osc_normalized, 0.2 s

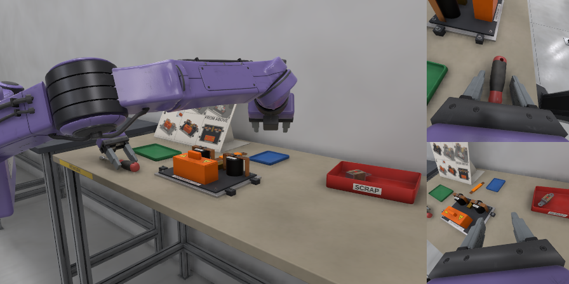R 695 -270 206, 50 65 -57, 80 -60 0, 58. L 450 209 23, 25 -72 -65, -95 -32 0, 55. Base. Camera 189 -936 381, 45 86 -25, 88 -47 -2

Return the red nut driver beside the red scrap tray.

[0.000, 0.000, 0.000, 0.000, 0.000, 0.000, -0.23, 0.000, 0.000, 0.000, 0.000, 0.000, 0.000, 0.59, 0.000, 0.000, 0.000]
